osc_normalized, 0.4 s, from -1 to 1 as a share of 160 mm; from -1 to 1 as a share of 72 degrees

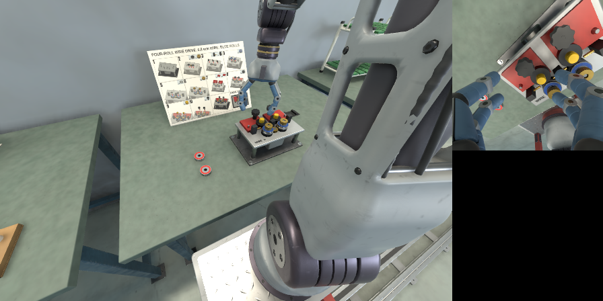R 697 -131 154, -11 11 -99, -65 -76 -1, 75, tips 18 -45 146, 18 46 146, -18 45 146, -18 -45 146. Base. Head -24 48. Camera 316 158 443, 61 -27 -74, -41 -91 0

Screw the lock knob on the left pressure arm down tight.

[-0.233, -0.089, 0.461, -0.066, -0.072, 0.000, -0.19, 0.000, 0.000, 0.000, 0.000, 0.000, 0.000, 0.000, 0.000, 0.000, 0.000, 0.000, 0.000, 0.000, 0.000, 0.000, 0.000, 0.000]
